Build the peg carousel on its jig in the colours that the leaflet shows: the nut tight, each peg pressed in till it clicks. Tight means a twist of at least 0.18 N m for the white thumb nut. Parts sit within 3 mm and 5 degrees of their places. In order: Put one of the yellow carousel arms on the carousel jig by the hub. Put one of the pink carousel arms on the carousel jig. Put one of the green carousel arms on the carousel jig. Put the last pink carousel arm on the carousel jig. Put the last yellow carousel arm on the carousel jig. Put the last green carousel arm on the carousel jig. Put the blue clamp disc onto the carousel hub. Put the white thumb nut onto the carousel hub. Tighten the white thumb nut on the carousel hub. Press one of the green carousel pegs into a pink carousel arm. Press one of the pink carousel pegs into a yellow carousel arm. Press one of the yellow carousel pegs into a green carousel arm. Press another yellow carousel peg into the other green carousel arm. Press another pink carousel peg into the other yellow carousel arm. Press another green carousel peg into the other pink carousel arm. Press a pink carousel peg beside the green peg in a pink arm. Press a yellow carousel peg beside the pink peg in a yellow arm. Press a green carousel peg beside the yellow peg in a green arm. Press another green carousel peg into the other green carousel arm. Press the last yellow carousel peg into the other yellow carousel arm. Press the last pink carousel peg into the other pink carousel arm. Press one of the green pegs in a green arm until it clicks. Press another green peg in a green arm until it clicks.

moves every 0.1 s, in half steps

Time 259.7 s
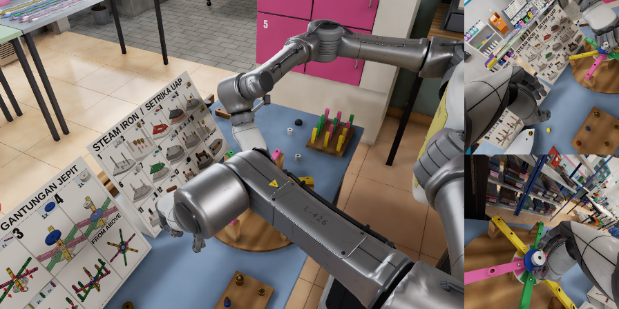C541 R512668426500600500536500407045t514520634i526581635m507581635r489543571e564610506 L477638353500600500561500421032t515473634i525425635m507425635r489456571e565591285

Rt501505500i500496500m500495500
Rm500495500
Rt501504500i500496500m500495500
Rt501504500i500496500m500495500
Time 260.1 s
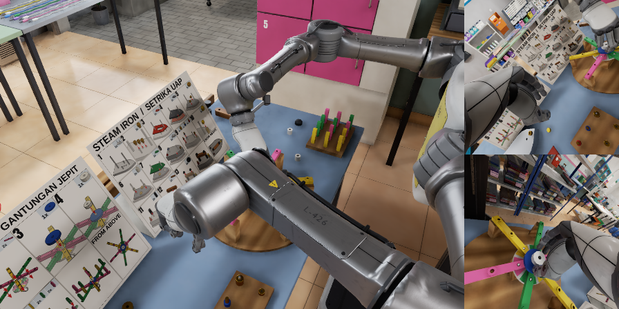C541 R512668426500600500536500407035t514525634i526577635m507576635r489543571e564610506 L477638353500600500561500421032t515473634i525425635m507425635r489456571e565591285

Ri500496500m500495500
Rt501504500i500496500m500495500
Rt500501500i500496500m500495500
Rt500499500i500496500m500495500
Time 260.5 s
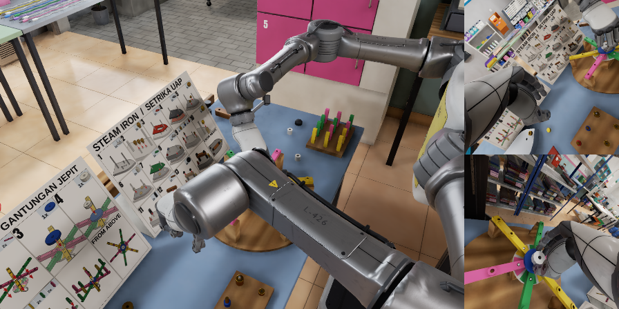C541 R512668426500600500536500407027t515527634i526572635m507570635r489543571e564610506 L477638353500600500561500421032t515473634i525425635m507425635r489456571e565591285

Ri500496500m500495500
R502498499500504500500i500496500m500499499
R503500501500516500500i500496500m500500499
R503500501500530500500t500502500i499500500m500498499
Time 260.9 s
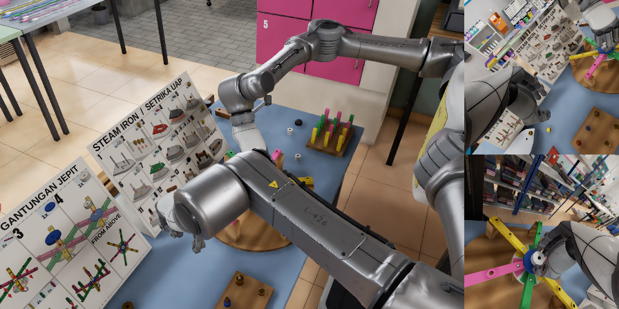C541 R512668426500600500531500405026t514526634i526568635m507568635r489543571e565609507 L477638353500600500561500421032t515473634i525425635m507425635r489456571e565591285

R503498501501544502500t501507499i499498499m500495499r500500499e513474529
R503498501501554502500t501513497i499496498m500493498r500500497e519458534
R505496503498558501500t501514497i499494498m500493498e520450531
R505496503498560501500t501513497r500500497
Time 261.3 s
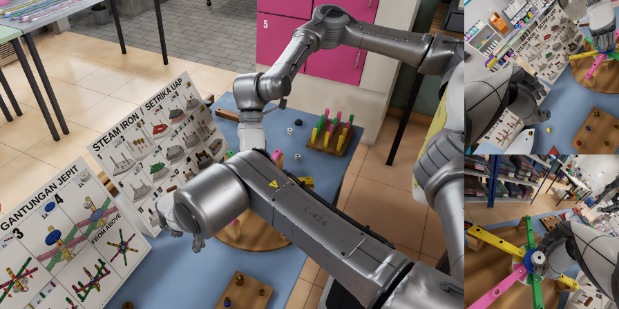C541 R512668426500600501493501400023t515528634i526568635m507566635r489543569e569601514 L477638353500600500561500421032t515473634i525425635m507425635r489456571e565591285

R504498501501560502500t501513497m499493497r500500497
R503498501501560502500t501513497r500500497
R503498501499560503500t501513497r500500497e513418475
R504498501498560501500t501513497r500501497e509460489
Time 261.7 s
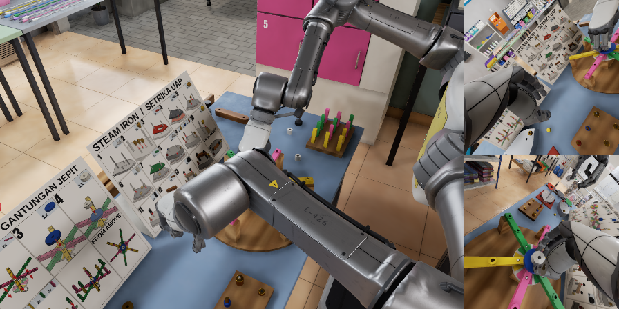C541 R512668426500600501449501414023t515528634i525568635m506566635r489543565e572583512 L477638353500600500561500421032t515473634i525425635m507425635r489456571e565591285

R504498501498558501500t500513497r500501497e501510510
R503498501499558503500t500513497r500501497
R504498501501560502500t500513497r500501498
R504498501501560502500t500513497
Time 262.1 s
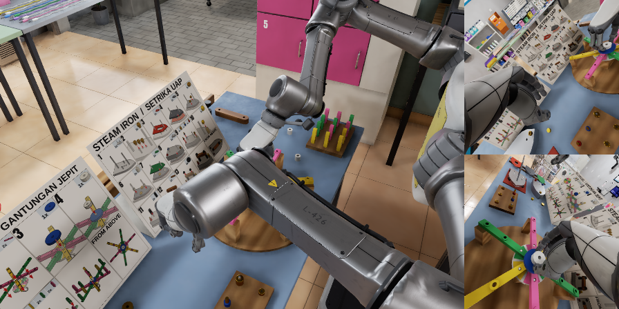C541 R512668426501600500420501440023t515528634i525568635m506566635r489545562e572587515 L476638353500600500561500421032t515473634i525425635m507425635r489456571e565591285

R504498499501560502500t500513497r500502499
R504498499501560502500t500513497e483508467
R503498501500560500500t500513497e482498457
R503498501500560500500t500513497e481496454
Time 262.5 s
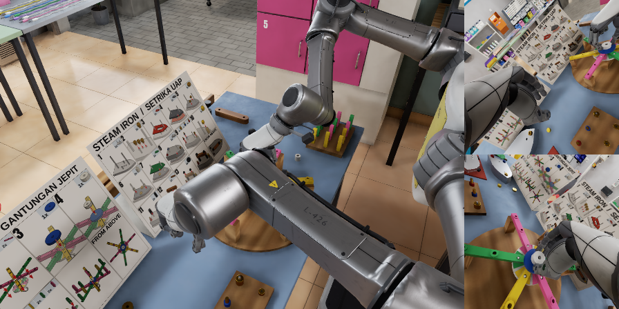C541 R512668427500600500401500487023t515528634i525568635m506566635r489547560e569589510 L477638353500600500561500421032t515473634i525425635m507425635r489456571e565591285

R504498499503560501500t500513497e479498446
R504500499503560501500t499513497e479498441
R504498499502560499500t499513497e483498440
R504498499502560499500t499513497e485500440
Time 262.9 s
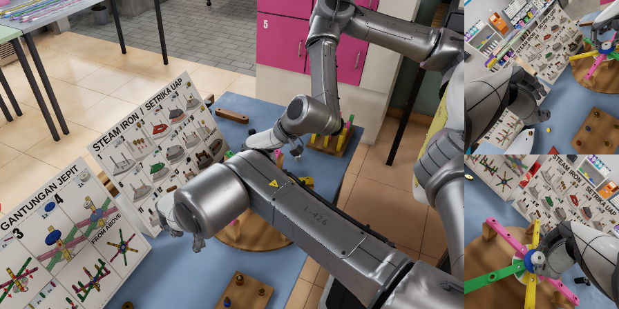C541 R512668427500600499404500527023t515528634i525568635m506566635r489547560e565588499 L477638353500600500561500421032t515473634i525425635m507425635r489456571e565591285

R504498499502560499500t499513497e485502440
R504498499502560499500t499513497e485504440
R504498501502560499500t499513497
R504498501502558499500t499513497
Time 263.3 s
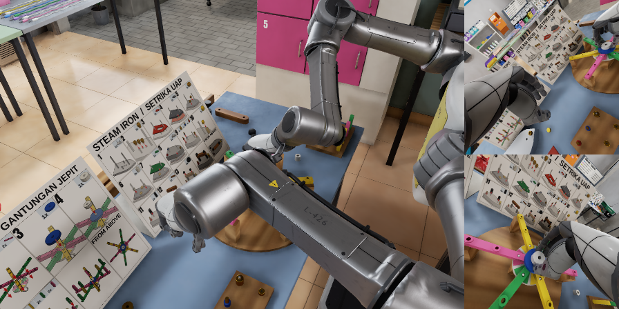C541 R513668427500600499429500571023t515528634i525568635m506566635r489547560e563589488 L477638353500600500561500421032t515473634i525425635m507425635r489456571e565591285

R504498499502558499500t499513497
R504498499502556499500t498513497
R504498501502546499500t498513497e496506453
R504498501502532499500t498513497e500492460
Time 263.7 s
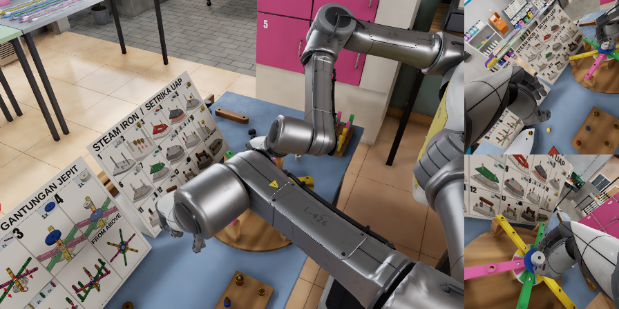C541 R513668427500600500463500593023t515528634i525568635m506565635r489547560e561591479 L477638353500600500561500421032t515473634i525425635m507425635r489456571e565591285

Rt498513497e500492475
R502498499501504497500t498513497
Rt498512497i500496499m500494498
R503498501500500500500t498512497
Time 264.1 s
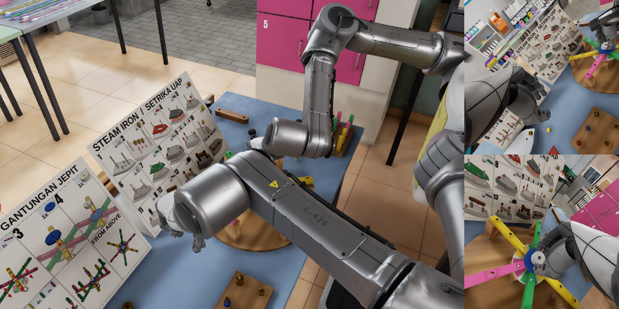C541 R513668427500600500469500595023t515528634i526568635m506566635r489547560e561590476 L477638353500600500561500421032t515473634i525425635m507425635r489456571e565591285

Rt498513497i500495499m500493498
Rt498513497
Rt498509498i499497499m500496498
Rt500502500i500499500m500499500
Rt500499500i500501500m500501500
Ri500501500
Rt500499500i500502500m500501500
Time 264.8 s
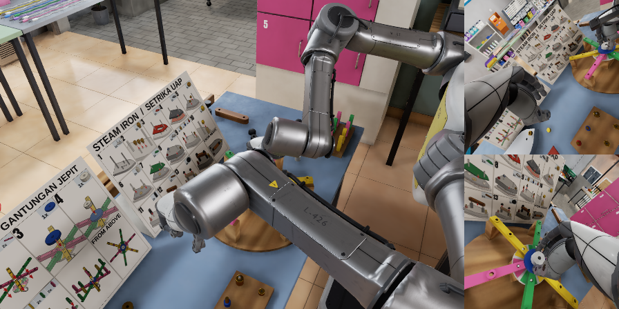C541 R513668427500600500469500595026t514525634i526569635m506567636r489547560e561590476 L477638353500600500561500421032t515473634i525425635m507425635r489456571e565591285

Rm500502500
Rt500497500i500504500m500504500
Rt499493499i500508500m500511499r500498504
Rt499492500i500510500m500513500r500499506
Rt499496500r500499506
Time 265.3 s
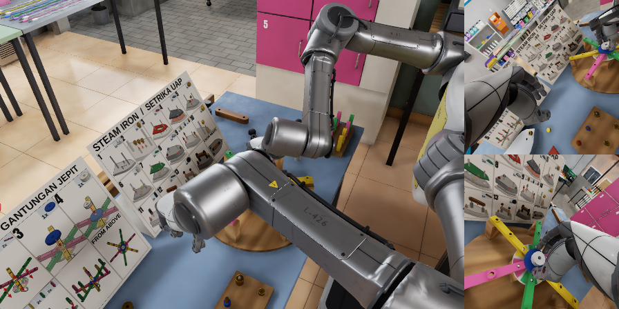C541 R513668427500600500469500595044t513519634i526578635m507579635r489545565e561590476 L477638353500600500561500421032t515473634i525425635m507425635r489456571e565591285

Rt500500501r500499506
Rt500502500i499502500r500498505
R504498499500494500500
R502498499500478500500
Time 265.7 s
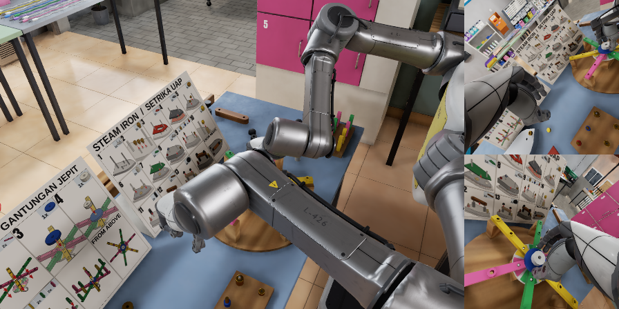C541 R513668426500600500465500594045t514520634i525581635m507581635r489543571e561590476 L477638353500600500561500421032t515473634i525425635m507425635r489456571e565591285

R503498501500456500500r500500501
R501498502500434500500
R501498502498418501500e510486564
R503498501498412501500e515488573
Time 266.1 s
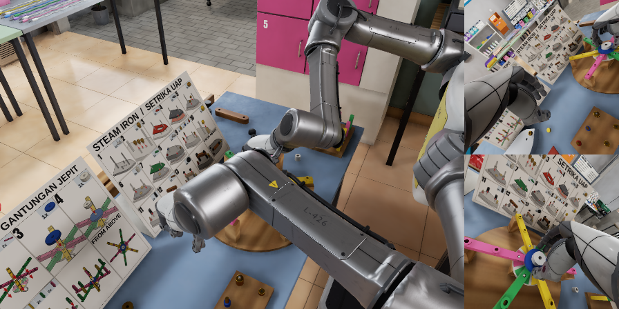C541 R512668426500600501422500563045t514520634i525581635m506581635r489543571e563587486 L477638353500600500561500421032t515473634i525425635m507425635r489456571e565591285

R502498499498410501500e517498579
R502498499498410501500e518506582
R502496499498410501500e522510581
R502498499497412499500e522514575
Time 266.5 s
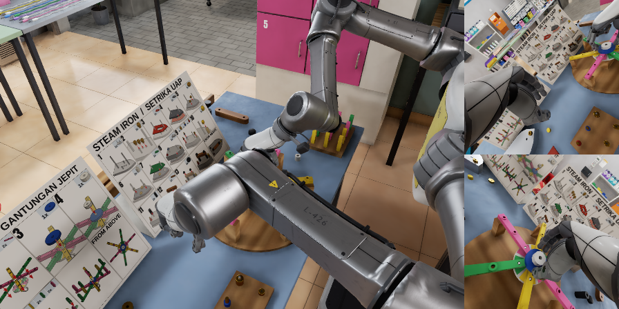C541 R512668426500600502400500500045t514520634i525581635m506581635r489543571e567587503 L477638353500600500561500421032t515473634i525425635m507425635r489456571e565591285

R502498499497412499500e523510566
R503498501496410499500e523500552
R503498501496414499500
R501496502498428501500
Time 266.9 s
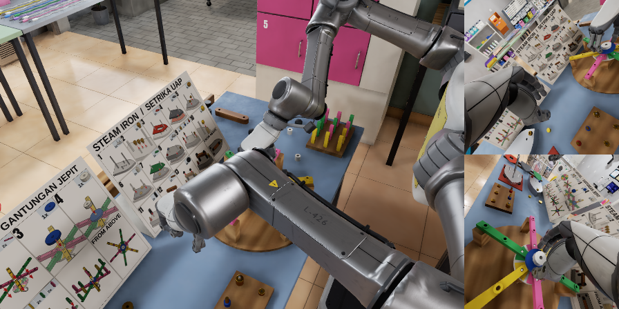C541 R513669426500600502421501439045t514520634i525581635m506581635r489543571e572586513 L477638353500600500561500421032t515473634i525425635m507425635r489456571e565591285

R502496499497440499500e509446474
R503496501497444499500e505430450
R498494501498450501500e498478475
R500494500498454501500e486558523
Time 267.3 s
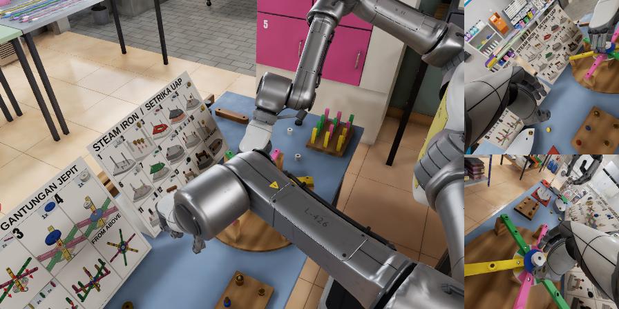C541 R512668426500600501452500412045t514520634i525581635m506581635r489543571e573576508 L477638353500600500561500421032t515473634i525425635m507425635r489456571e565591285

R504498501500452500500e481608546
R503498503500452500500e482614535
R505498503500454500500
R506498498499460498500
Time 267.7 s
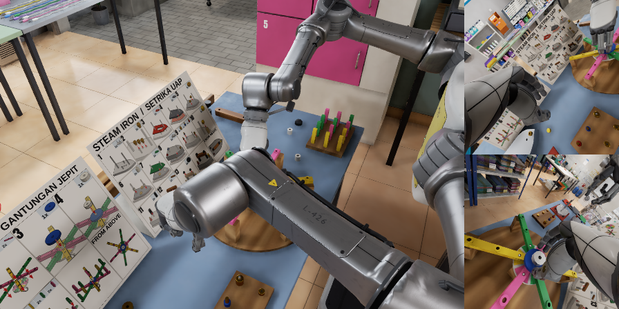C541 R512668426500600500485500401045t514520634i525581635m506581635r489543571e570597516 L477638354500600500561500421032t515473634i525425635m507425635r489456571e565591285

R503498497499478498500
hold
hold
R503498503
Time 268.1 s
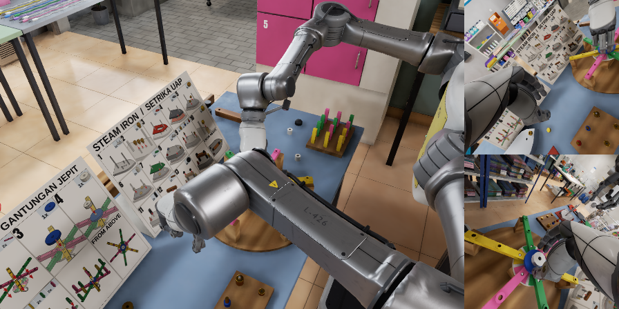C541 R512668426500600499491500400045t514520634i525581635m506581635r489543571e569601515 L477638353500600500561500421032t515473634i525425635m507425635r489456571e565591285

hold
Rt500503500i500498500m500497500
Rt501505500i500496500m500495500
R503500501t501505500i500496500m500495500
R503500501501500502500t501505500i500496500m500495500
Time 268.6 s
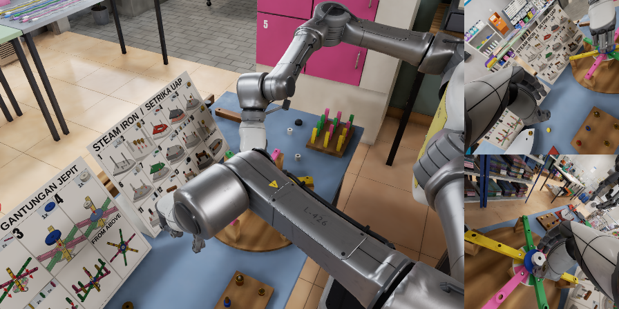C541 R512668426500600500491500400039t514523634i525579635m506578635r489543571e569601515 L477638353500600500561500421032t515473634i525425635m507425635r489456571e565591285

Rt501504500i500496500m500495500
Rt501504500i500496500m500495500
Rt501504500i500496500m500495500
Rt500499500i500496500m500495500
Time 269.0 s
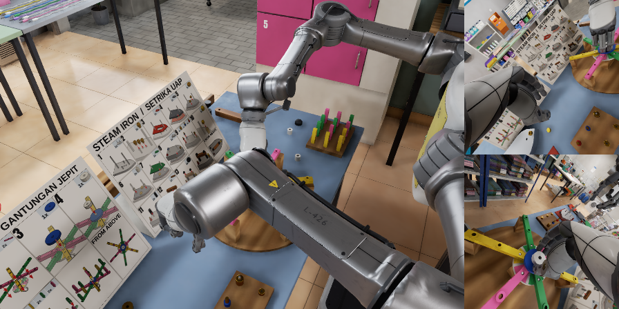C541 R512668426500600500491500400029t515527634i525573635m506571636r489543571e569601515 L477638353500600500561500421032t515473634i525425635m507425635r489456571e565591285

Ri500496500m500495500
Ri500496500m500499499
Ri500496500m500500499
Ri500495500
Rt501508498i500498499m500497499
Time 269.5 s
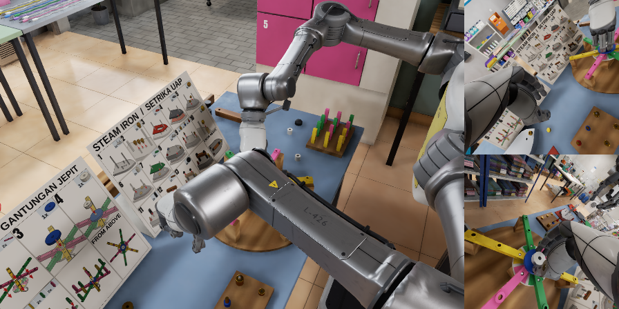C541 R512668426500600500491500400027t514525634i525569636m506569635r489543571e569601515 L477638353500600500561500421032t515473634i525425635m507425635r489456571e565591285

R501498504t501515497i499495498m500493498r500500497
Rt501514497
Rt501512497i499494498r500500497
Rt501513497i499492498m500493498r500500497
